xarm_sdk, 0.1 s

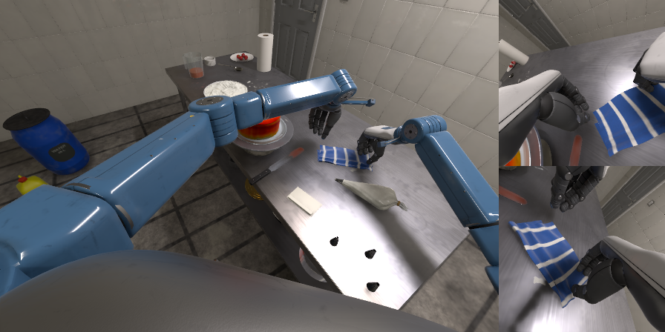R 859 -345 23, 4 -8 -100, 92 39 1, 36, tips 21 38 177, 30 95 178, 6 95 178, -17 96 172, -39 99 155. L 900 -148 81, -14 0 -99, -99 0 14, 5, tips 21 -54 177, 30 -79 178, 6 -80 178, -18 -80 173, -40 -83 155. Camera 135 16 651, 65 16 -75, 23 -97 0
right.set_servo_cartesian([858.7, -344.7, 22.8, 179.4, 5.1, 112.9])
right.set_gripper_position(223)
right.move_thumb(21.2, 37.7, 177.1)
right.move_index(29.9, 94.9, 178.0)
right.move_middle(5.6, 94.6, 178.2)
right.move_ring(-17.5, 95.6, 172.3)
right.move_little(-38.7, 98.7, 155.0)
left.set_servo_cartesian([900.2, -147.5, 81.3, 172.0, -0.1, -89.9])
left.set_gripper_position(30)
left.move_thumb(21.3, -53.6, 176.5)
left.move_index(29.7, -79.5, 178.2)
left.move_middle(5.6, -79.9, 178.2)
left.move_ring(-17.8, -80.1, 173.0)
left.move_little(-39.5, -83.4, 155.4)

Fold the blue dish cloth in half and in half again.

right.set_servo_cartesian([858.3, -344.8, 16.2, 179.2, 5.1, 112.9])
right.set_gripper_position(224)
right.move_thumb(21.4, 38.1, 176.8)
right.move_index(29.9, 96.4, 178.1)
right.move_middle(5.6, 94.8, 178.3)
right.move_ring(-17.4, 95.5, 172.4)
right.move_little(-38.6, 98.7, 155.0)
left.set_servo_cartesian([900.1, -149.9, 77.8, 171.9, -0.1, -89.9])
left.set_gripper_position(32)
left.move_thumb(21.2, -53.1, 176.9)
left.move_index(29.7, -79.7, 178.3)
left.move_middle(5.7, -79.7, 178.3)
left.move_ring(-17.8, -80.7, 173.0)
left.move_little(-39.5, -83.3, 155.4)
